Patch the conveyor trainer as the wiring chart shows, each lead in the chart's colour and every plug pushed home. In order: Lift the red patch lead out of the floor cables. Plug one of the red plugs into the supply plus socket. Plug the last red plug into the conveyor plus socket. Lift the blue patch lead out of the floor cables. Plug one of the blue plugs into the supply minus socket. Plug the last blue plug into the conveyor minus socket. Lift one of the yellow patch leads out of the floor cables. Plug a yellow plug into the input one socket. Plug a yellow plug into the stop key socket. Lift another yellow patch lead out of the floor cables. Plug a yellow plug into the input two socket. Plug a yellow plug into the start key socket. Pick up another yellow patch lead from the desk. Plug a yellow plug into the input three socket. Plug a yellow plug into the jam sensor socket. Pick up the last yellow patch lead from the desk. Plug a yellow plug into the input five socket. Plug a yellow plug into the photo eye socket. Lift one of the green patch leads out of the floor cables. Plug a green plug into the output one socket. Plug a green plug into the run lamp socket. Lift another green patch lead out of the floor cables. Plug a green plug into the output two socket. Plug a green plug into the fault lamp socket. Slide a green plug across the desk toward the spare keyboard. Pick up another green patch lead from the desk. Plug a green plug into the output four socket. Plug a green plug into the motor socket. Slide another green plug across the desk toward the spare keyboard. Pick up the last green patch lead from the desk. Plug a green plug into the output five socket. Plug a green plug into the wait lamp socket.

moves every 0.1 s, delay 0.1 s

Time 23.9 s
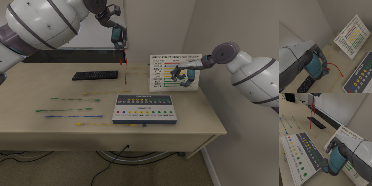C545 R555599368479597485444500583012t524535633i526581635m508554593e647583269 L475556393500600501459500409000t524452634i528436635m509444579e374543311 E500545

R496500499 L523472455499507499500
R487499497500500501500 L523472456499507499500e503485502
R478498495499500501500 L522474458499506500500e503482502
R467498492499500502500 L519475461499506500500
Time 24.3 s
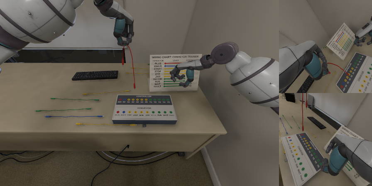C545 R551599367478596485444500583012t524535633i526581635m508554593e646584271 L485544374500600501450501413000t524452634i528436635m509444579e374537311 E500545

R459497490498500503500 L518478465498505500500
R451497488498500503500 L515481470498505500500
R447496488498500503500 L513484475499504500500
R446496487498500504500 L510488480499503499500
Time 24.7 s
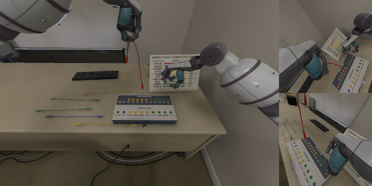C545 R536598364475595483444500583012t524535633i526581635m508554593e640587276 L491537361499600500445500417000t524452634i528436635m509444579e376533313 E500545

R448496487498500504500 L508490484499502499500
R455497488498500503500 L506493489499502500500
R464498491499500502500 L504496494
R476499494499500502500 L502498497
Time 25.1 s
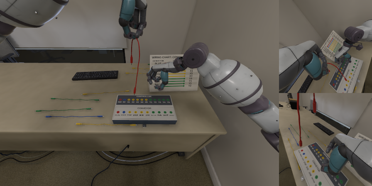C545 R515596358471593480444501583012t524535633i526581635m508554593e630592285 L494532354500600500442500419000t524452634i528436635m509444579e378531314 E500545

R486499496
R494499499
Re501498501
hold
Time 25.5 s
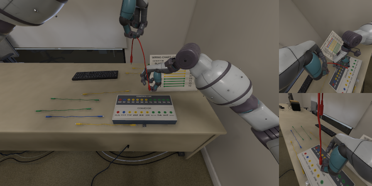C545 R508596356469593479444500583012t524535633i526581635m508554593e626594288 L495532353500600499442499419000t524452634i528436635m509444579e379530314 E500545

hold
hold
hold
hold
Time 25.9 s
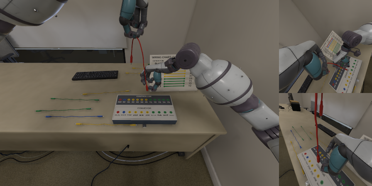C545 R508596356469593479444500583012t524535633i526581635m508554593e627594288 L495532353500600499442499419000t524452634i528436635m509444579e379530314 E500545

hold
hold
hold
hold
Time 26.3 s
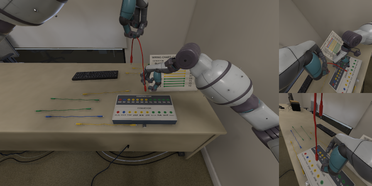C545 R508596356469593479444500583012t524535633i526581635m508554593e627594288 L495532353500600499442499419000t524452634i528436635m509444579e379530314 E500545

hold
hold
hold
hold
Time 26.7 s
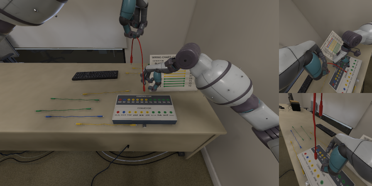C545 R508596356469593479444500583012t524535633i526581635m508554593e627594288 L495532353500600499442499419000t524452634i528436635m509444579e379530314 E500545

hold
hold
hold
hold
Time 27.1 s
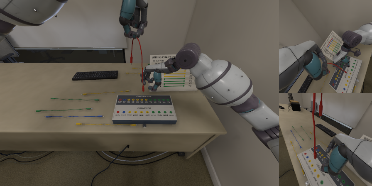C545 R508596356469593479444500583012t524535633i526581635m508554593e627594288 L495532353500600499442499419000t524452634i528436635m509444579e379530314 E500545

hold
hold
hold
hold
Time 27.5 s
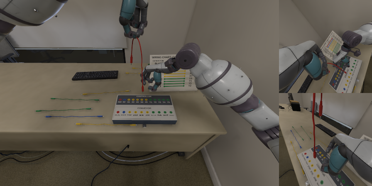C545 R508596356469593479444500583012t524535633i526581635m508554593e627594288 L495532353500600499442499419000t524452634i528436635m509444579e379530314 E500545

hold
hold
hold
hold
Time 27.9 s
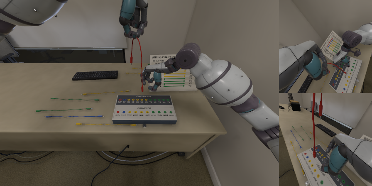C545 R508596356469593479444500583012t524535633i526581635m508554593e627594288 L495532353500600499442499419000t524452634i528436635m509444579e379530314 E500545

R499498498
R498496495500500499500
R496492490500500498500 L500500500
R494490487500500497500
R491490486501500497500
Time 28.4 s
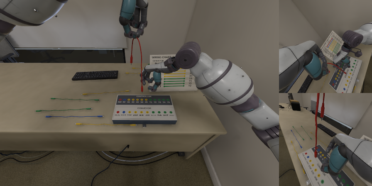C545 R507594354471593479444501583012t524535633i526581635m508554593e626592289 L495532353500600499442499419000t524452634i528436635m509444579e379530314 E500545

R489492486
R487496487500499499500
R488499490
R490500494
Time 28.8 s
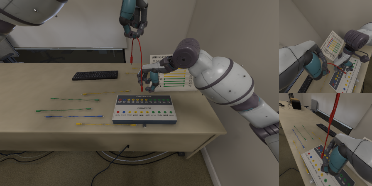C545 R502591348473594479444502583012t524535633i526581635m508554593e624592292 L495532353500600499442499419000t524452634i528436635m509444579e379530314 E500545

R494500496
hold
hold
hold
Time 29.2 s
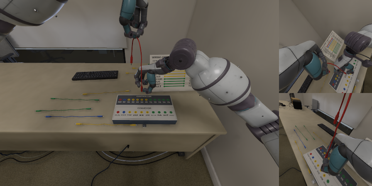C545 R500591347474594479444502583012t524535633i526581635m508554593e623592292 L495532353500600499442499419000t524452634i528436635m509444579e379530314 E500545

hold
hold
R500500501t500503500i500497500
R501500501t500505500i500495500
R501500501
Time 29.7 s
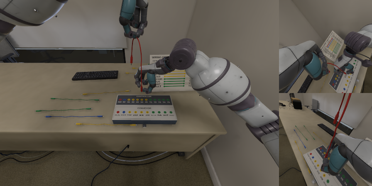C545 R500591347474594479444502582010t524537633i526580635m508554593e623592293 L495532353500600499442499419000t524452634i528436635m509444579e379530314 E500545

Ri501495500
Ri501495500
Rt500501500i501495500
Rt500503500i500495500
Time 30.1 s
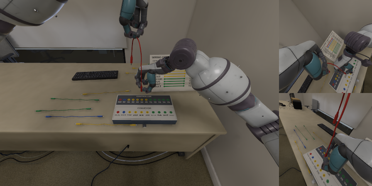C545 R500591347473594479444502582003t524540633i527573635m508554593e623592292 L495532353500600499442499419000t524452634i528436635m509444579e379530314 E500545

Rt500504500i500495500
Rt500504500i500495500
Rt500501499i500498499
Rt501506497i501495496m500500497
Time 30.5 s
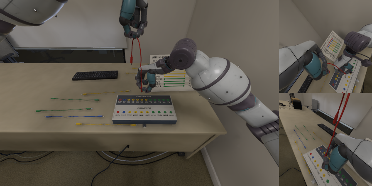C545 R500591347473594479444502582000t524542634i527569636m508554593e623592292 L495532353500600499442499419000t524452634i528436635m509444579e379530314 E500545

Rt501510495i502491494m500499496
Rt501511494i502490494m500500496
Rt501512495i502489495m500500496
Rt502512495m500500496
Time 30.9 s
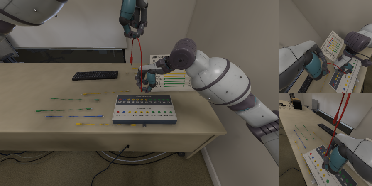C545 R500591347473594479444502582000t524544632i527569635m508554589e623592292 L495532353500600499442499419000t524452634i528436635m509444579e379530314 E500545

Ri502489494m500500496
Rm500500496
R500499500
R501497500m500500496 L498501500500500499500
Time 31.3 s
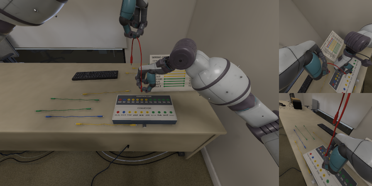C545 R500591347473594479444502582000t524544633i527569635m508554583e623592292 L495532353500600499442499419000t524452634i528436635m509444579e379530314 E500545

R503493500 L496503501
R506486499501499501500 L492505501499500498500
R509479499501497501500m500501498 L490507501498500496500
R513472499501496501500 L488511501497500495500
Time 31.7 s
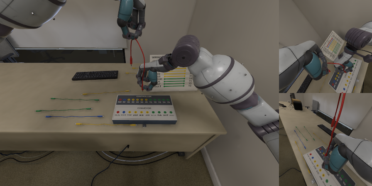C545 R502587347473594480443501582000t524544633i527569635m508554580e624591292 L492533354502600498442500419000t524452634i528436635m509444579e377532313 E500545

R515465498501496502500 L487514501496500495500
R515458498501496502500 L489518501495501493500e483517487
R514454499501496502500 L492520500495500492500
R509451499501496502500e502475511 L496524499495500492500
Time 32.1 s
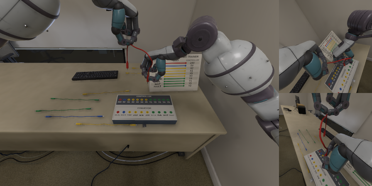C545 R508572346472594480438498578000t524544633i527569635m508555579e627584293 L488539354511599492441500419000t524452634i528436635m509444579e370538308 E500545

R504450499501497501500 L500526498494500491500
R498450499501498501500 L505526498494500492500
R494451500 L508525497495500492500
R491453500 L512521497496500493500
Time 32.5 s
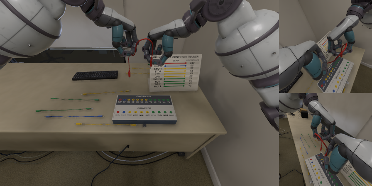C545 R509551346471594481435495576000t524544633i527569635m508555579e626574299 L490550353522596485441500419000t524452634i528436635m509444579e365548304 E500545

R490458500 L513519497496500494500
R491467500 L512515497497500496500
R493474500 L510512497498500497500
R495482500 L507508498499500498500
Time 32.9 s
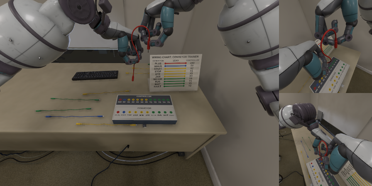C545 R506535346471594481435496576000t524544633i527569635m508555579e620564308 L495557351529594480441501419000t524452634i528436635m509444579e366555303 E500545

R497489500500499500500 L505505499499500498500
R499495500
hold
hold
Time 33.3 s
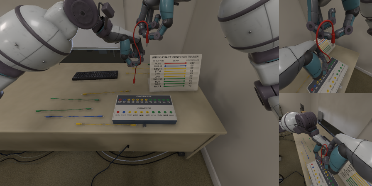C545 R504531346471594480434496575000t524544633i527569635m508555579e617560310 L497558350531593479441501419000t524452634i528436635m509444579e366557303 E500545

hold
hold
hold
hold
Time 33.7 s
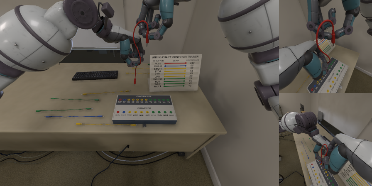C545 R504531346471594480434496575000t524544633i527569635m508555579e617560310 L497558350531593479441501419000t524452634i528436635m509444579e366557303 E500545

hold
hold
hold
Lt500499498i500500498m500501502
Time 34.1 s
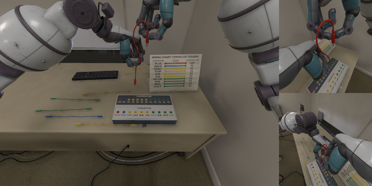C545 R504531346471594480434496575000t524544633i527569635m508555579e617560310 L497558350531593479441501419000t524452634i528436635m509444579e366557303 E500545

Lt500506500i499491500m500502508
Lt500512500i498485500m500500509
Lt500512501i498486501m500500508
Lm500500507
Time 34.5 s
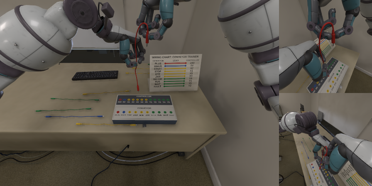C545 R504531346471594480434496575000t524544633i527569635m508555579e617560310 L497558350531593479441501419008t524462633i526422635m509445588e366557303 E500545

hold
Lt500501500i500499500
hold
L500501500
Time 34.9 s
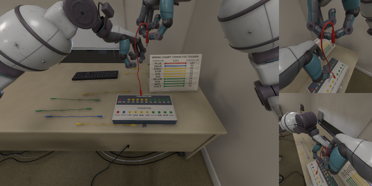C545 R504531346471594480434496575000t524544633i527569635m508555579e617560310 L497558350531593479441501419012t524465633i526419635m509446593e366557303 E500545

L500502500
L499507500
L498513499
L498523498
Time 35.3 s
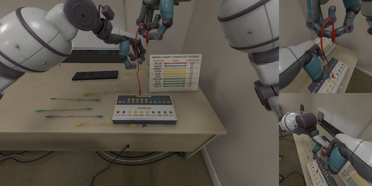C545 R504531346471594480434496575000t524544633i527569635m508555579e617560310 L496560350531593479441501419012t524465633i526419635m509446593e366558303 E500545

L497531498e493512490
L496538498500500501500
L495540498
L495543498
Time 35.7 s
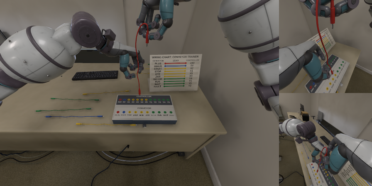C545 R504531346471594480434496575000t524544633i527569635m508555579e617560310 L495576350530593478441500419012t524465633i526419635m509446593e363565298 E500545

L496542498
L496538497
L496532498e494510489
R500500500 L497522499500499500500
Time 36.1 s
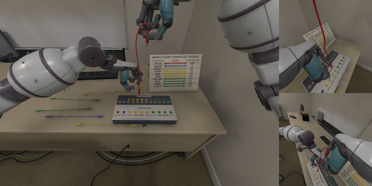C545 R504531346471594480434496575000t524544633i527569635m508555579e617560310 L493592349530593478441500419012t524465633i526419635m509446593e360572292 E500545

L499513500
L500507499
hold
hold
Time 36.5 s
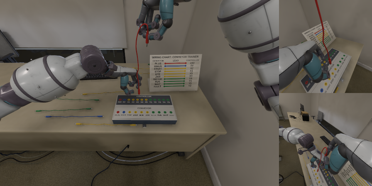C545 R504531346471594480434496575000t524544633i527569635m508555579e617560310 L493595348530593478442500419012t524465633i526419635m509446593e359573291 E500545

hold
hold
L502499499499500500500
L505499498498500500500
L509499496497501499500
